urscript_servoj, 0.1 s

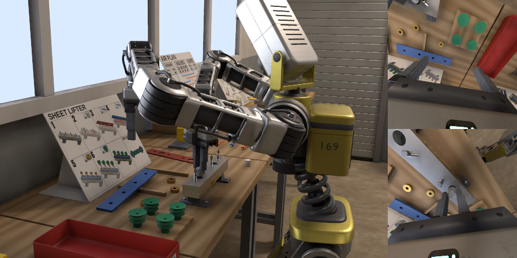R joints 114 15 -104 119 -73 73 -137, 300 -5 111, 0 0 -100, -81 58 0, 21. L joints 111 37 -86 96 109 -105 62, 430 150 248, 0 0 -100, 0 100 0, 110. Torso joints 381. Base. Camera -4 1193 526, 25 -94 -24, -96 -27 2
servoj([1.9854, 0.2670, -1.8153, 2.0703, -1.2659, 1.2771, -2.3843]) # right
rq_move(207) # right
servoj([1.9432, 0.6449, -1.4979, 1.6681, 1.9053, -1.8300, 1.0792]) # left
rq_move(0) # left
set_torso([0.381])
set_base([0.000, 0.000, 0.0000])

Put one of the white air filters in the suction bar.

servoj([1.9735, 0.2638, -1.8259, 2.0722, -1.2831, 1.2678, -2.3791]) # right
rq_move(223) # right
set_base([0.000, 0.000, 0.0001])
